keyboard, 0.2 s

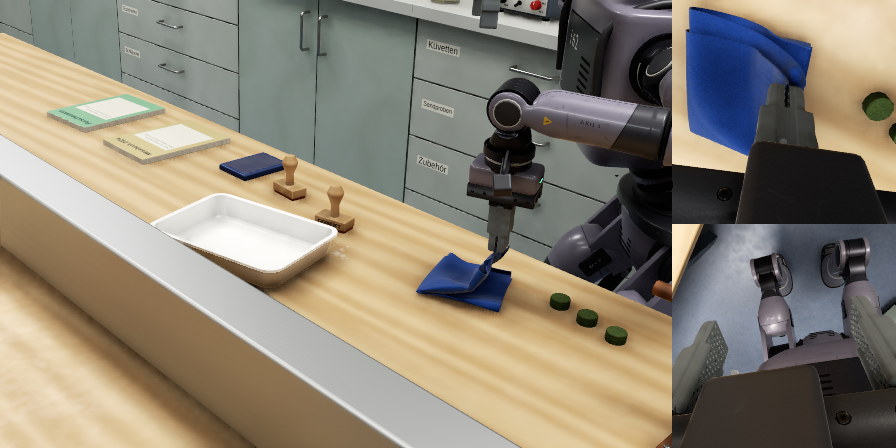R 265 287 1490, 0 100 0, 3 0 100, 94. L 256 539 1123, 3 100 7, 90 0 -43, 2. Camera 610, 2 42 91, 100 -4 0

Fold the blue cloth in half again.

L> a14 r14 w10 x1
